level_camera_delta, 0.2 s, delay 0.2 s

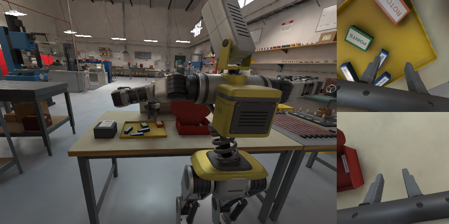R 509 283 984, -3 94 34, 100 0 9, 39. L -101 380 945, 1 100 0, 79 0 -62, 50. Base. Camera 485, 1 32 95, 100 -5 0

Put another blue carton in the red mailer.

R500500500 L445503487501535501500 B500500500
